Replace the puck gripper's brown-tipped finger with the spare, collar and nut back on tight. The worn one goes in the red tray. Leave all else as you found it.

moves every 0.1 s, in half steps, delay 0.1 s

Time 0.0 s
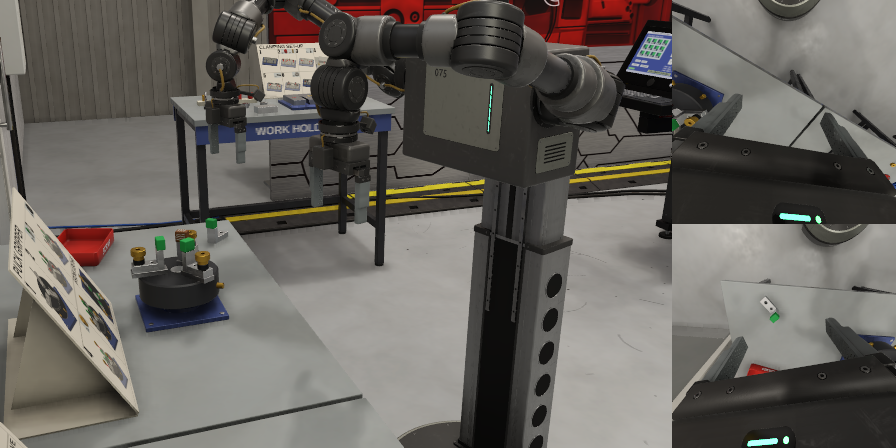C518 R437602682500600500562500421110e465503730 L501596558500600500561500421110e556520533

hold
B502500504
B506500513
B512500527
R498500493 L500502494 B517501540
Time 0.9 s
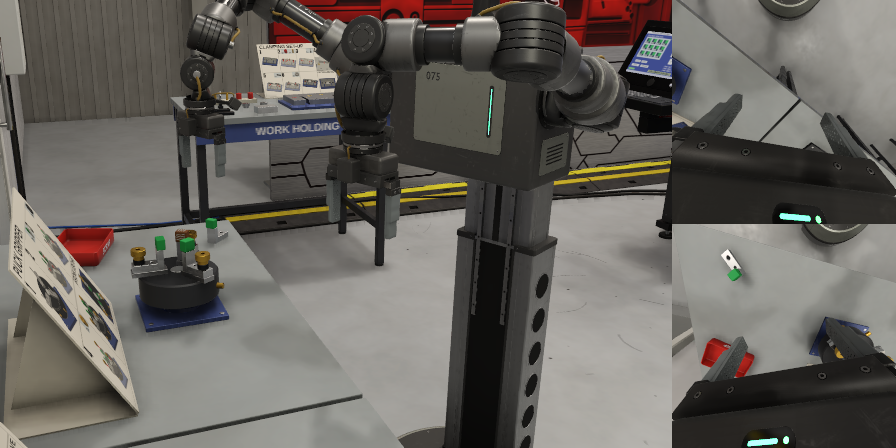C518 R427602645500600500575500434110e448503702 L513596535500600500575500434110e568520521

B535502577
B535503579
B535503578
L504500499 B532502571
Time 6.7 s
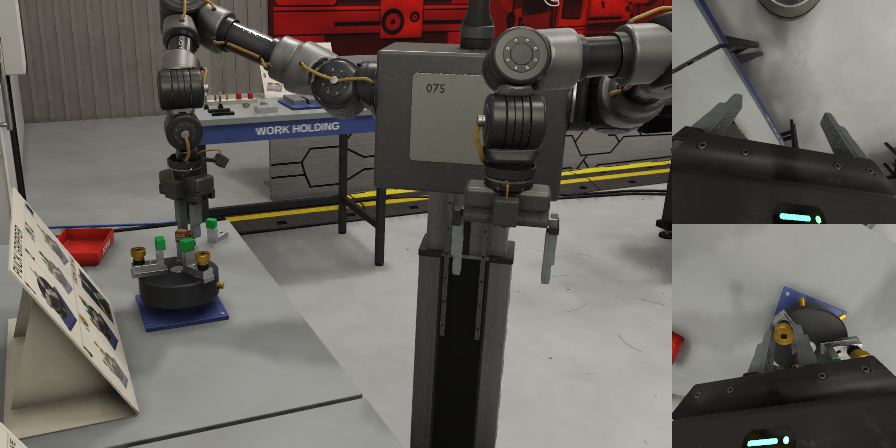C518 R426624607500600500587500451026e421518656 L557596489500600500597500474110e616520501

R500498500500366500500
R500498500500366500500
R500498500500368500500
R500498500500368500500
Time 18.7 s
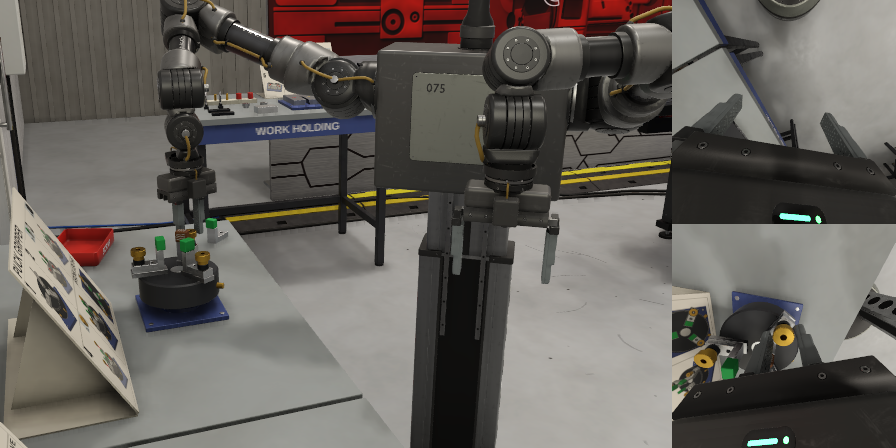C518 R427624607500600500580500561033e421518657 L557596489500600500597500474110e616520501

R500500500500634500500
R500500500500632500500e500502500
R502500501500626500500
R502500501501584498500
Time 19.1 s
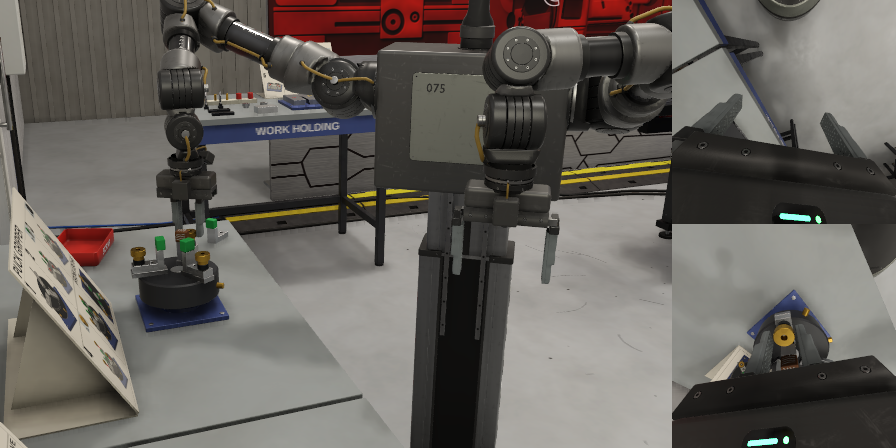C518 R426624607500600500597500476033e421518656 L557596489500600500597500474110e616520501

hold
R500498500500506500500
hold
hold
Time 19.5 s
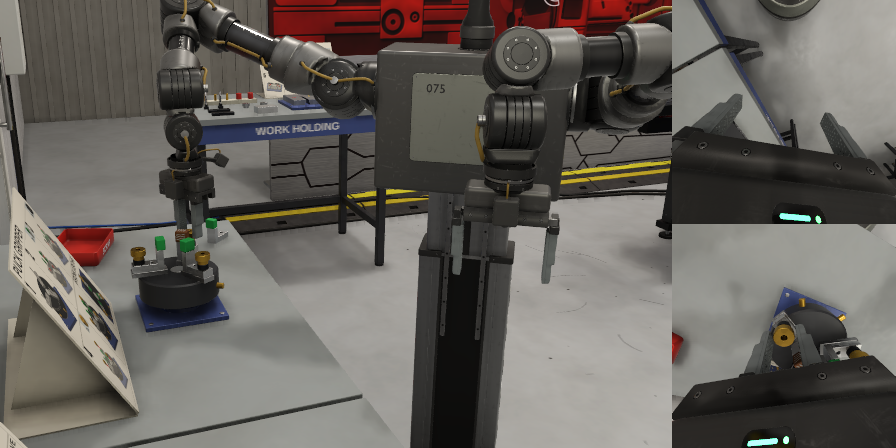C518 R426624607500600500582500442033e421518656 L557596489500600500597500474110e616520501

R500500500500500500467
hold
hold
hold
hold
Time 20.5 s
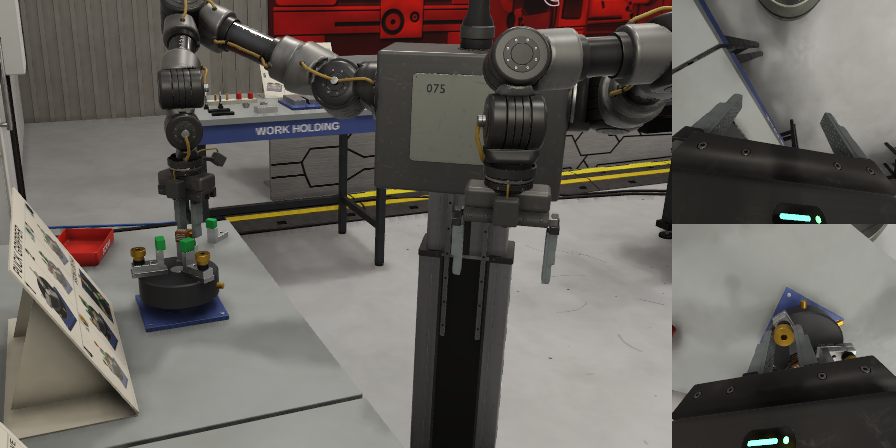C518 R426624607500600500587500451027e421518656 L557596489500600500597500474110e616520501

R500500500500366500500
R500500500500368500500
R502500501500368500500
R502500501500366500500
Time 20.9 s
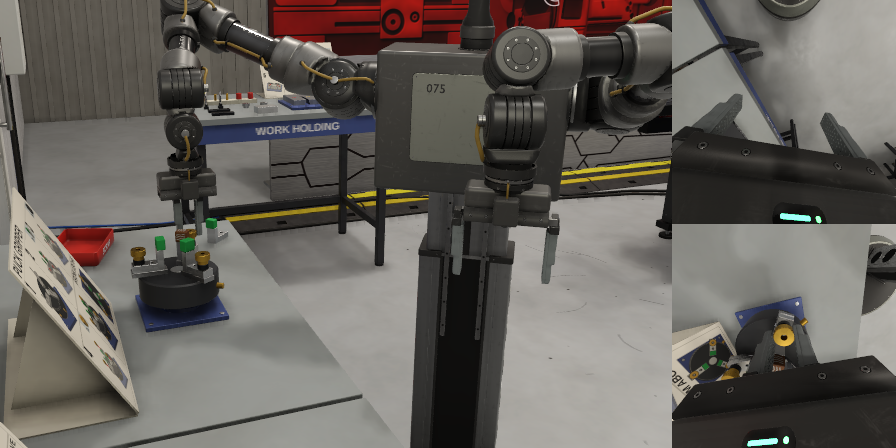C518 R426624607500600500594500535027e421518656 L557596489500600500597500474110e616520501

R502500501500366500500
R502500501500366500500
R502500501500366500500
R502500501500366500500e498510506
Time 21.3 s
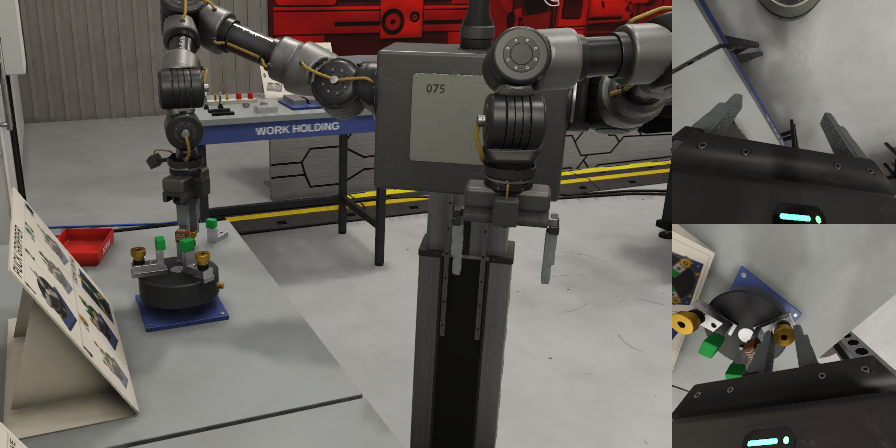C518 R426624607500600500521500598027e421519657 L557596489500600500597500474110e616520501

R502500501500368500500
R502500501500366500500
R502500501500366500500
R502500501500366500500
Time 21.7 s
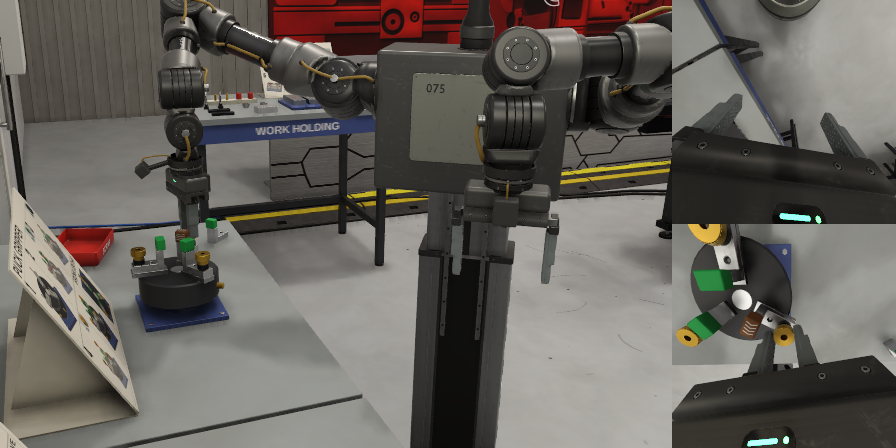C518 R426624607500600500446500584027e421520657 L557596489500600500597500474110e616520501

R502500501500366500500
R502500501500366500500
R502500501500368500500
R502500501500368500500
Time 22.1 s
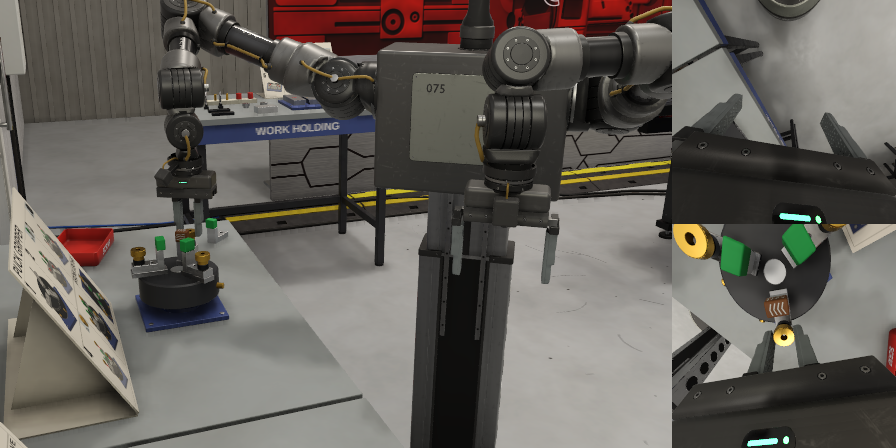C518 R426624607500600500400500499027e421520658 L557596489500600500597500474110e616520501

R502500501500366500500
R500500500500366500500
R500500500500366500500
R500500500500366500500
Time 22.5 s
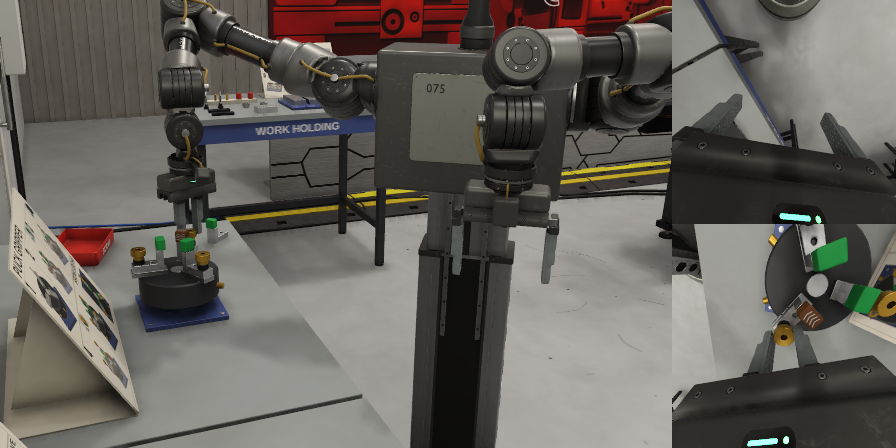C518 R426624607500600500438500422027e421521658 L557596489500600500597500474110e616520501

R500500500500394500500
R500500500500440500500
hold
hold
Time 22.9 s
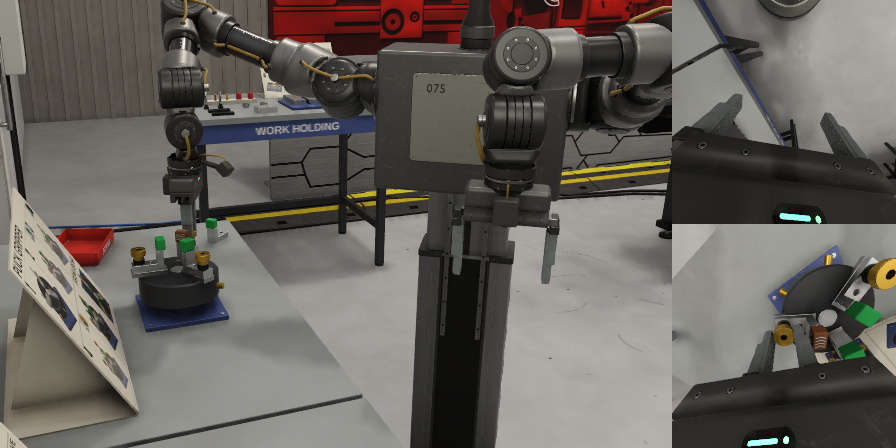C518 R426624607500600500502500400027e421521658 L557596489500600500597500474110e616520501

hold
R500500500500500500510
R500500500500500500506
hold
hold
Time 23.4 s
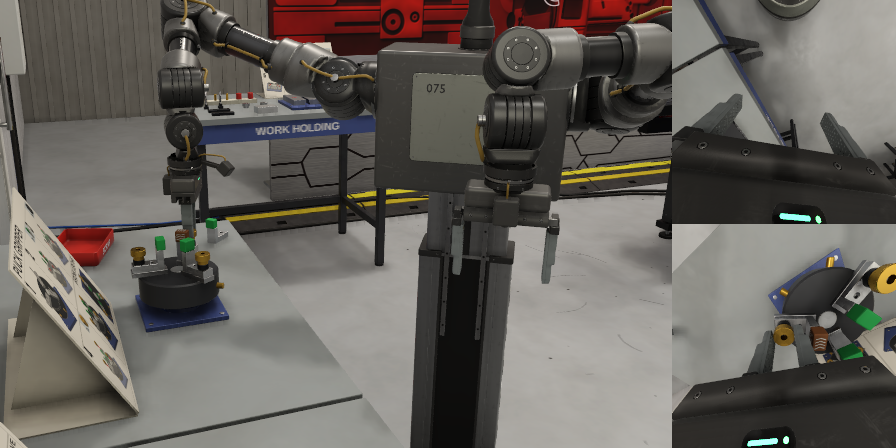C518 R426624607500600500504500400033e421521658 L557596489500600500597500474110e616520501

R502500501500528500500
R502500501500574500500
R500500500500614500500e499504502
R500498500500630500500
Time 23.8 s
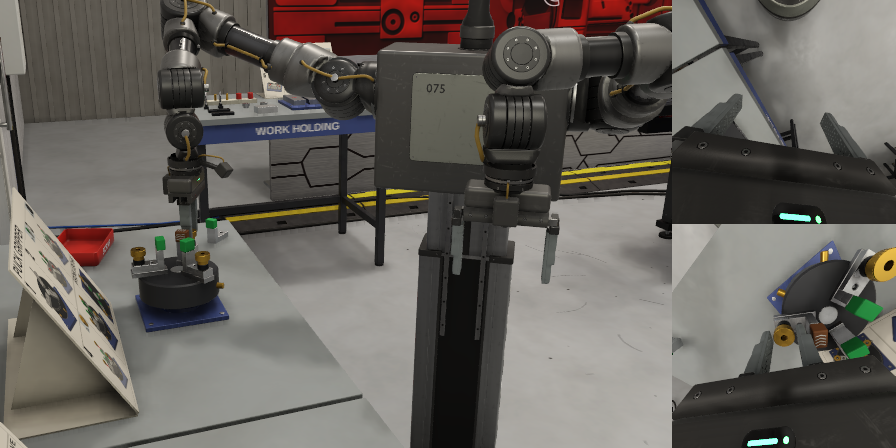C518 R427624607500600500483500401033e421521658 L557596489500600500597500474110e616520501

R500500500500632500500
R500500500500632500500
R500500500500632500500
R500498500500634500500
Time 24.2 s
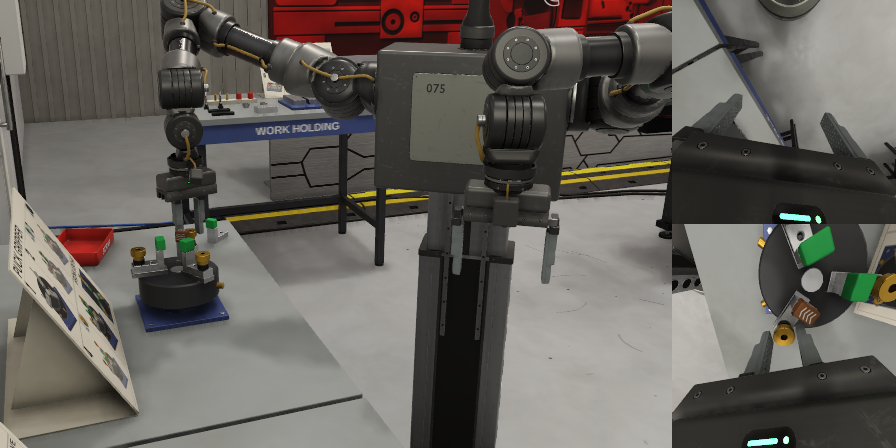C518 R426624607500600500414500450033e421521658 L557596489500600500597500474110e616520501

R502498501500634500500
R502500501500632500500
R500500500500632500500
R500500500502632501500
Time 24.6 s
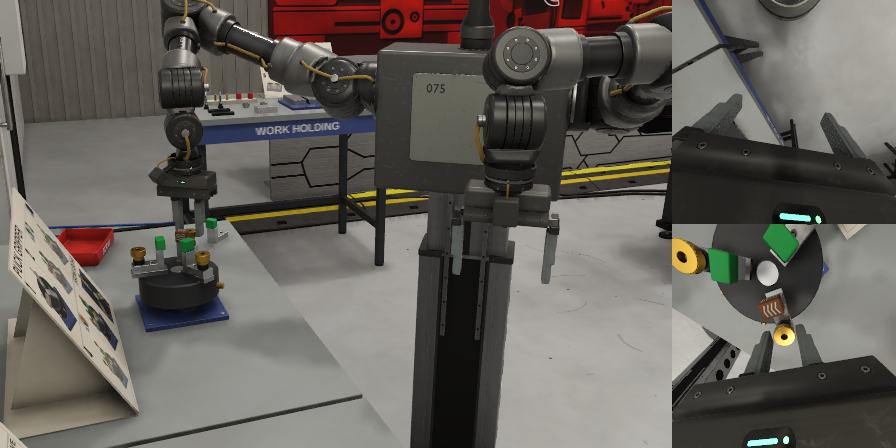C518 R427624607500600500407500536033e421520658 L557596489500600500597500474110e616520501

R500500500502634501500
R500500500500634500500
R500498500500634500500e501502502
R500498500500632500500
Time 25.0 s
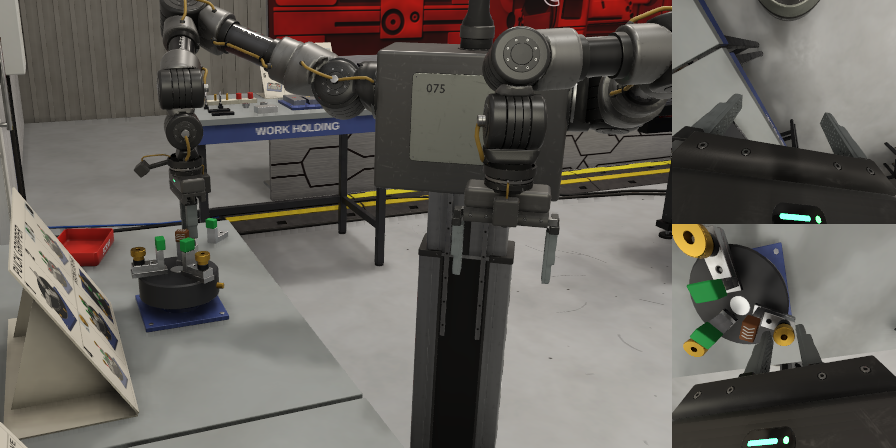C518 R426624607500600500470500595033e421519657 L557596489500600500597500474110e616520501

R502500501500632500500
R500500500500634500500
R500500500500634500500
R501500498502632501500
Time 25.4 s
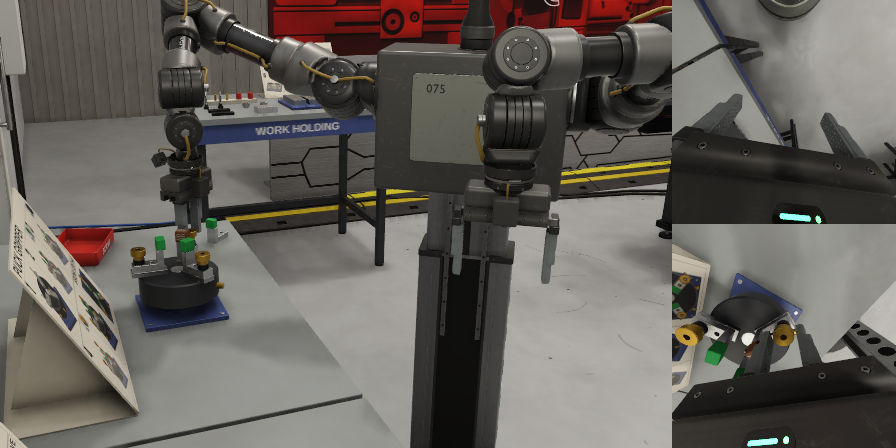C518 R427624607500600500555500583033e421519657 L557596489500600500597500474110e616520501

R502500501502632501500
R502500501500634500500
R500500500500606500500
R500500500500558500500
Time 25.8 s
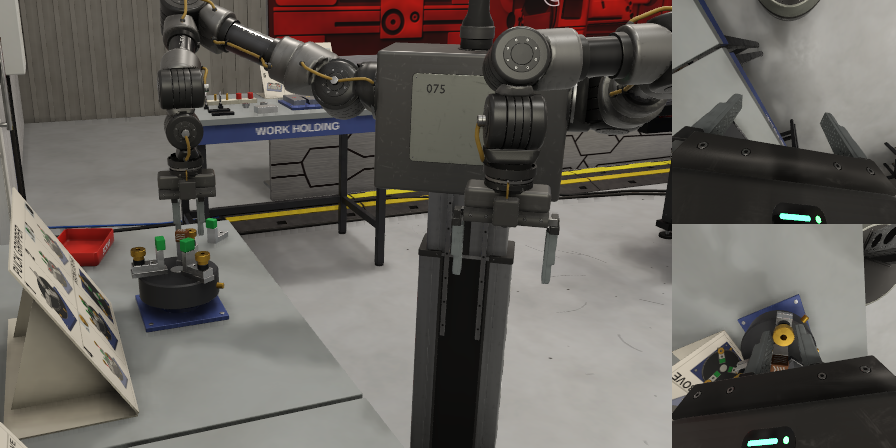C518 R427624607500600500600500509033e421518656 L557596489500600500597500474110e616520501

R500500500500518500500
hold
hold
R502498501500500500467
hold
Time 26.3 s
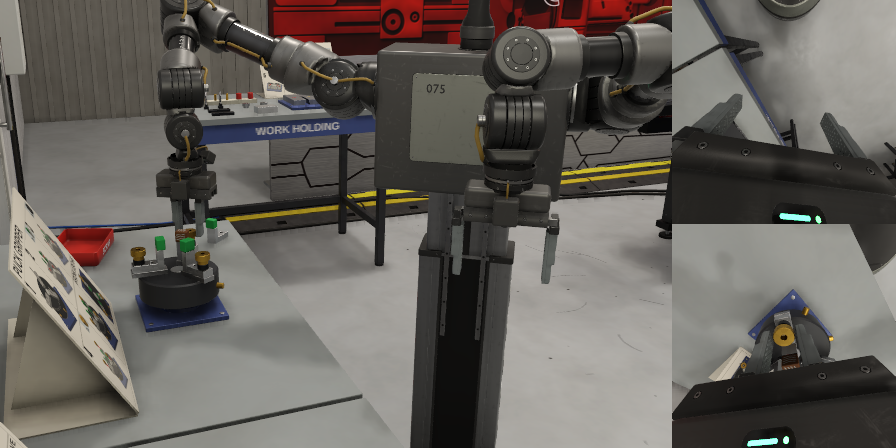C518 R426624607500600500599500483033e421518656 L557596489500600500597500474110e616520501

hold
hold
hold
hold
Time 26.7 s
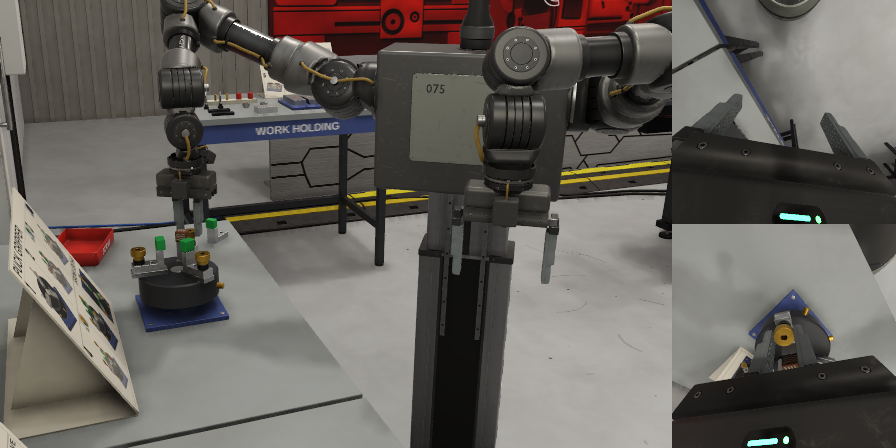C518 R426624607500600500599500483026e421518656 L557596489500600500597500474110e616520501

R502500501500472500500
R502500501500426500500
R502500501500386500500
R502500501500370500500
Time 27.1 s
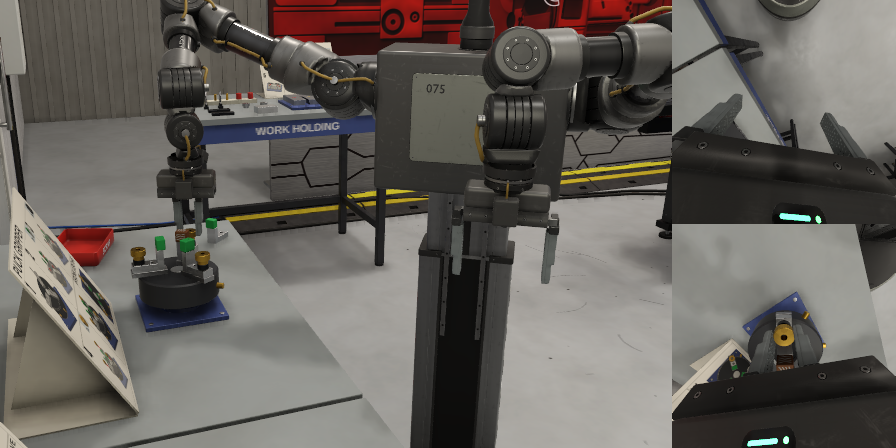C518 R426624607500600500599500513026e421518656 L557596489500600500597500474110e616520501

R502500501500366500500
R502500501500366500500
R502500501500366500500
R502500501501366498500
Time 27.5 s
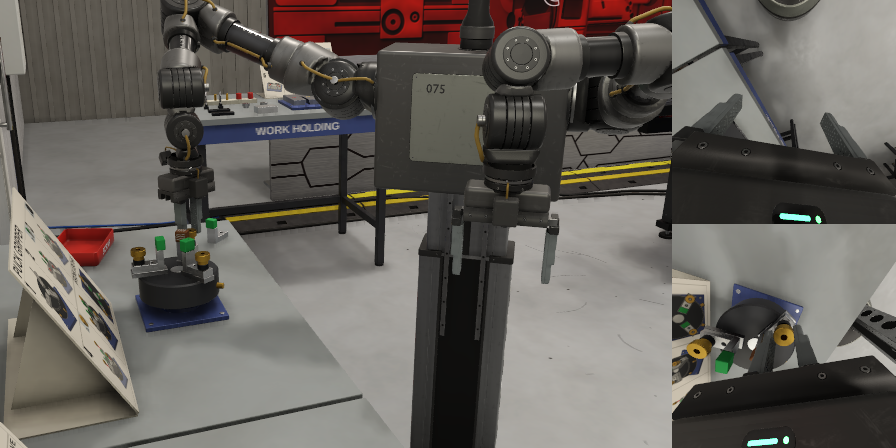C518 R426624607500600500552500585026e421518657 L557596489500600500597500474110e616520501

R502500501501366498500
R502500501500366500500e498510508
R502500501500366500500
R502500501500366500500
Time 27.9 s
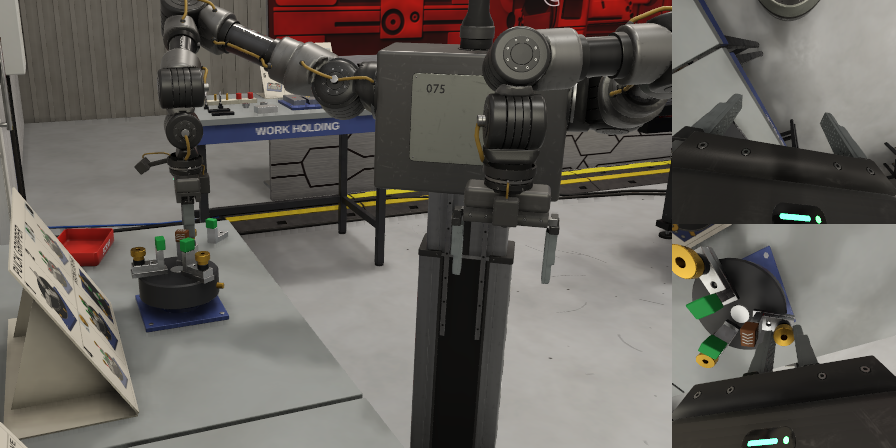C518 R426624607500600500466500594026e421519657 L557596489500600500597500474110e616520501

R502500501500366500500
R502500501500366500500
R502500501500368500500
R502500501500368500500
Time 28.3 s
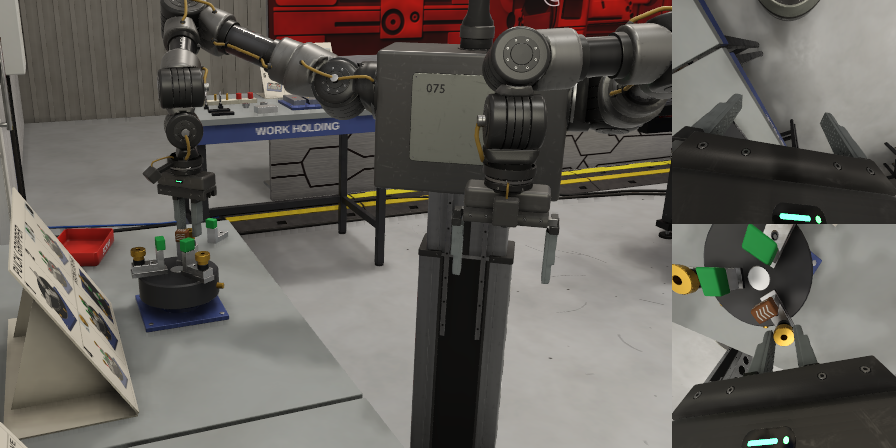C518 R426624607500600500405500532026e421520658 L557596489500600500597500474110e616520501

R502500501500366500500
R502500501500364500500
R502500501500366500500
R502500501500368500500
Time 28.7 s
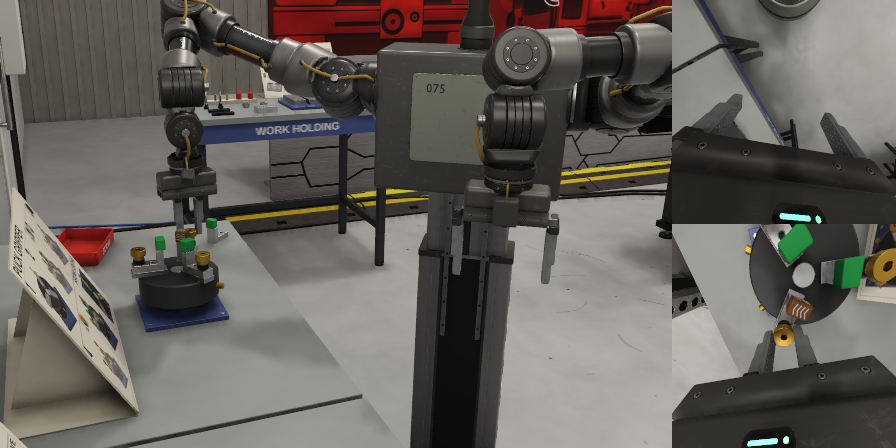C518 R426624607500600500415500447026e421521658 L557596489500600500597500474110e616520501

R502500501500366500500
R500500500500366500500
R500500500500392500500
R500500500500440500500
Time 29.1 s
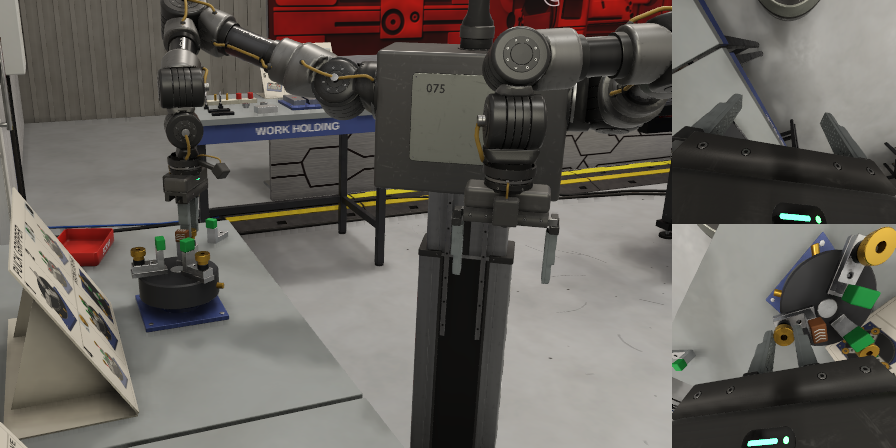C518 R426624607500600500488500401026e421521658 L557596489500600500597500474110e616520501

hold
hold
hold
R500500500500500500510
R500500500500500500507
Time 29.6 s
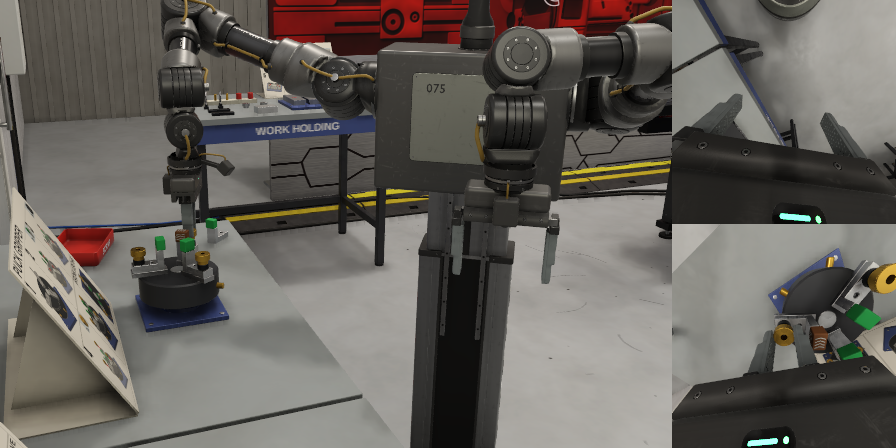C518 R426624607500600500504500400026e421521658 L557596489500600500597500474110e616520501

hold
hold
R502500501500528500500
R502500501500574500500
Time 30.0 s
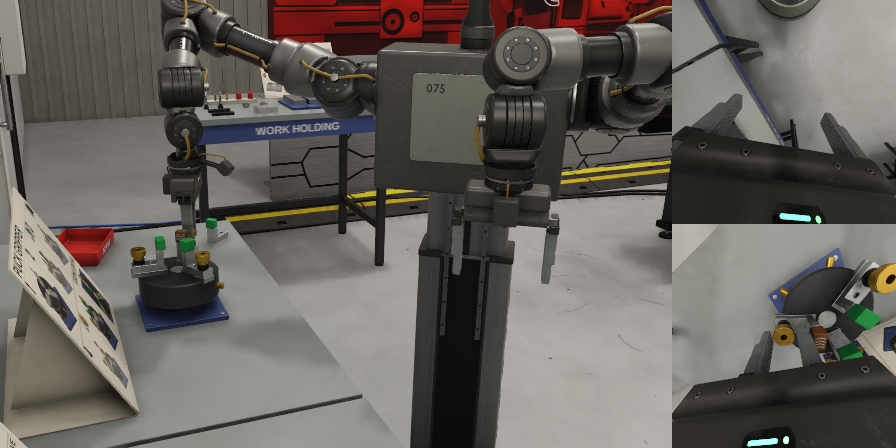C518 R426624607500600500504500400033e421521658 L557596489500600500597500474110e616520501

R500500500500614500500
R500498500500630500500e499502502
R500498500500632500500
R500500500500632500500
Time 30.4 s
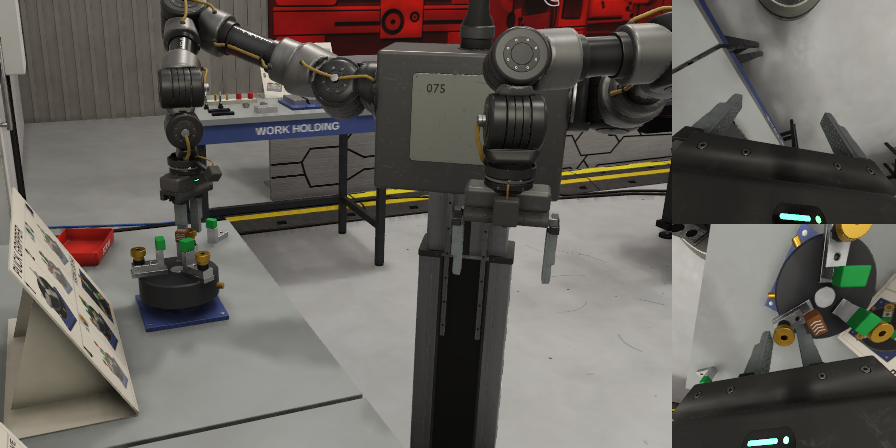C518 R426624607500600500444500417033e421521658 L557596489500600500597500474110e616520501

R500500500500632500500
R500500500500634500500
R502500501500634500500
R502500501500634500500
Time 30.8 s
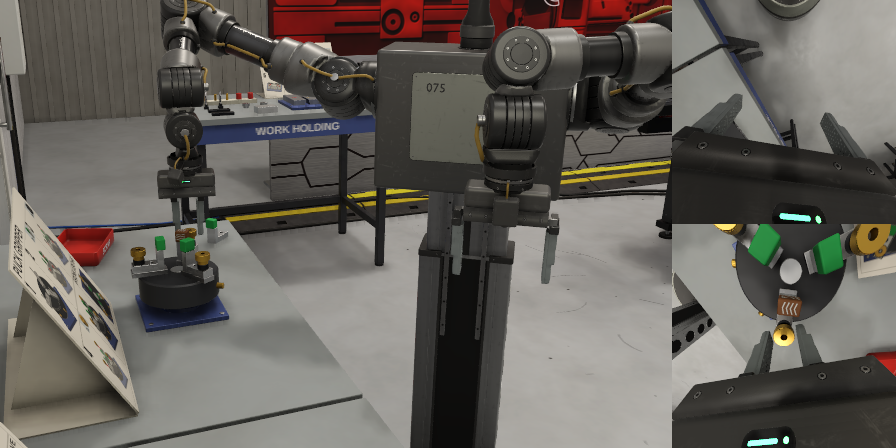C518 R426624607500600500400500492033e421520658 L557596489500600500597500474110e616520501

R500498500500634500500
R500498500500634500500
R500500500500634500500
R500500500502634501500
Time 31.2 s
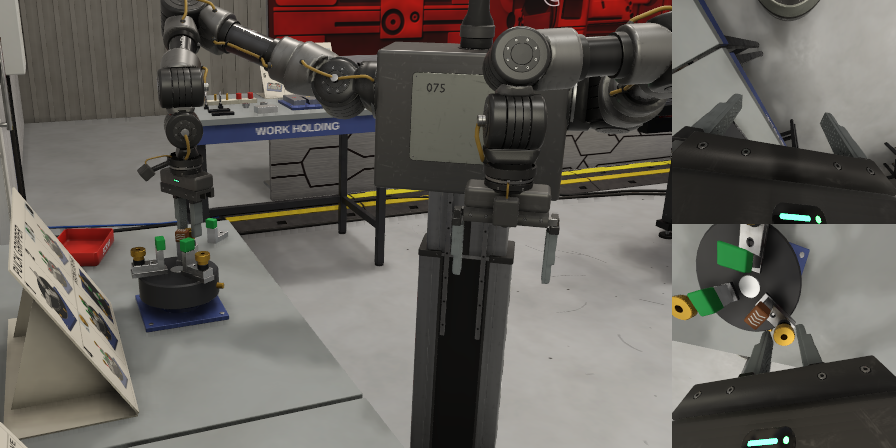C518 R426624607500600500431500573033e421519658 L557596489500600500597500474110e616520501

R500500500502632501500
R500500500500632500500
R502500501500632500500
R501500502500634500500e501502502
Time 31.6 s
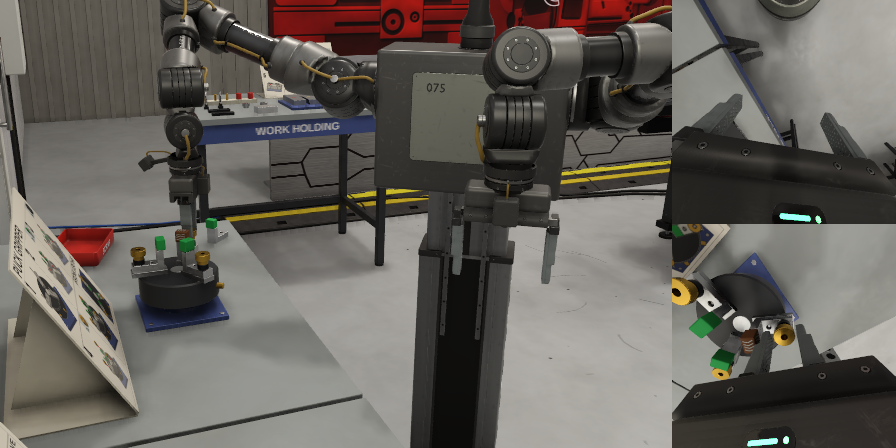C518 R426624607500600500513500599033e421519657 L557596489500600500597500474110e616520501

R502500501500634500500
R500500500500634500500
R500498500500630500500
R501500498500624500500
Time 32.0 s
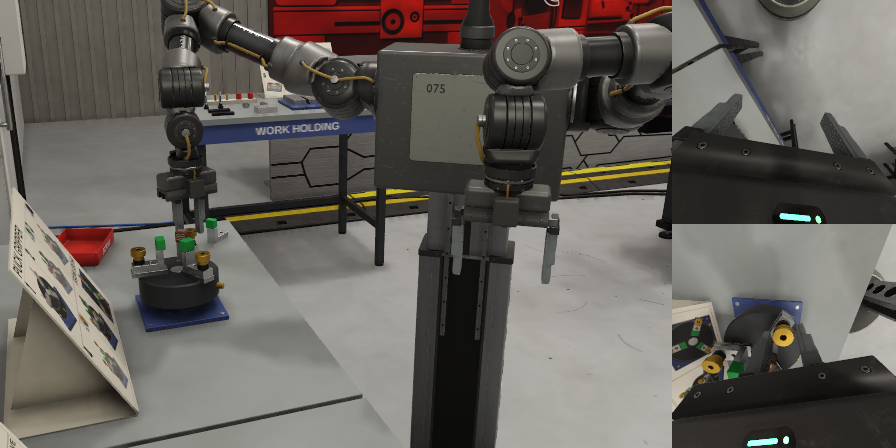C518 R427624607500600500586500551033e421519657 L557596489500600500597500474110e616520501

R501500498500596500500
R500500500500552500500
hold
hold
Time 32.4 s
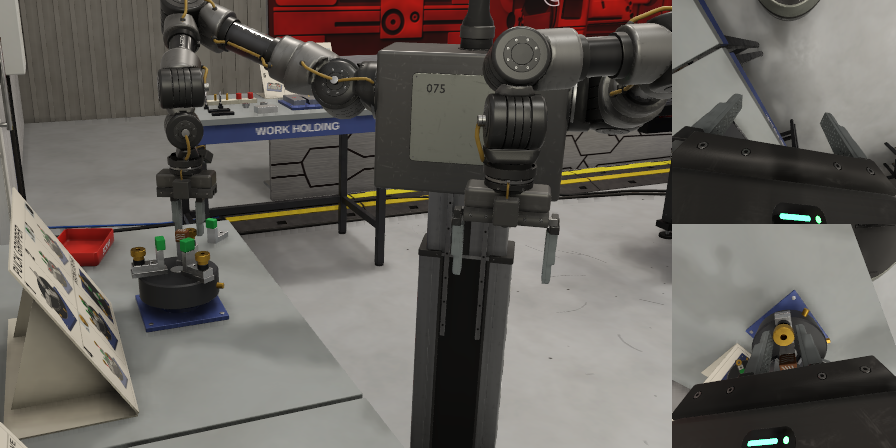C518 R426624607500600500599500489033e421518656 L557596489500600500597500474110e616520501

hold
hold
R502500501500500500467
hold
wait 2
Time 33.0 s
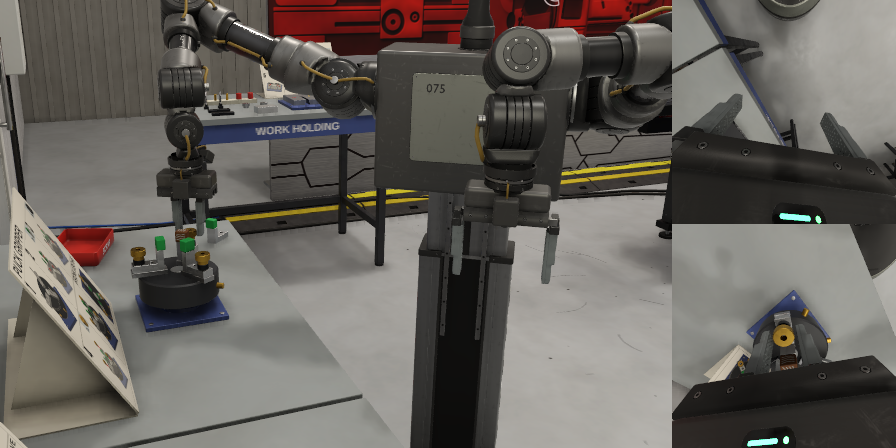C518 R426624607500600500599500488028e421518656 L557596489500600500597500474110e616520501

hold
hold
R501498498500492500500
R501498498500450500500
R502498499500404500500
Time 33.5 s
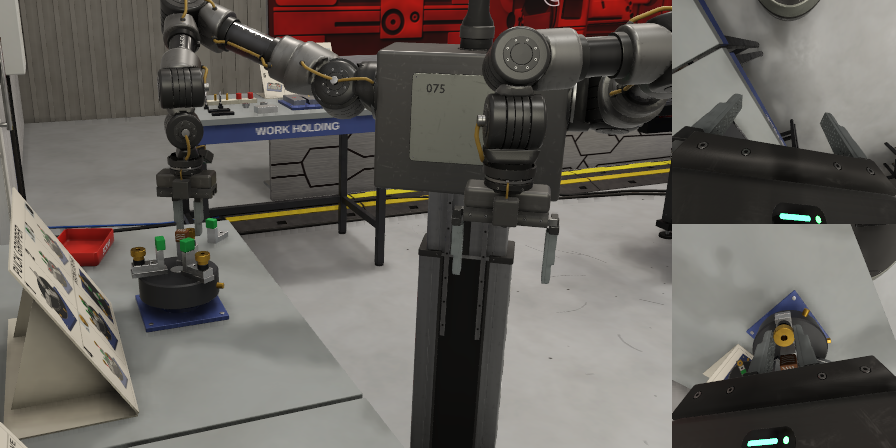C518 R426624607500600500599500490027e421518656 L557596489500600500597500474110e616520501

R502498499500374500500
R502498499500366500500
R502498499500366500500
R502498501500368500500
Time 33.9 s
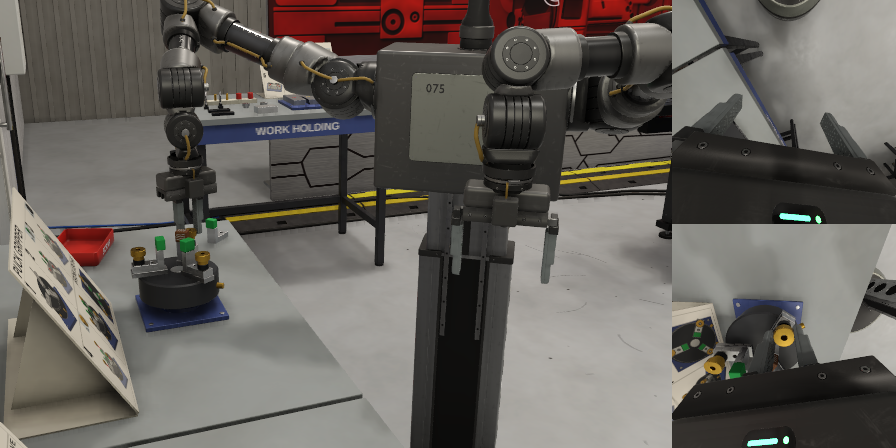C518 R426624607500600500581500559027e421518657 L557596489500600500597500474110e616520501

R502498501500368500500
R502498501500366500500
R502498501500366500500
R502498501500366500500
